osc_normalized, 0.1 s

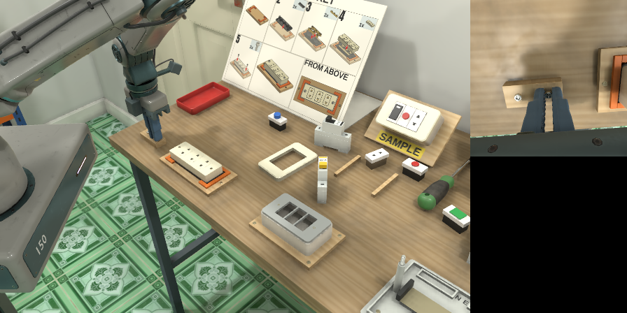R 258 350 29, 2 0 -100, 71 -70 1, 8. Camera 551 -530 636, -10 79 -61, 99 5 -9

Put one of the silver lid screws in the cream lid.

[0.000, 0.000, 0.013, 0.000, 0.000, 0.000, 1.00]
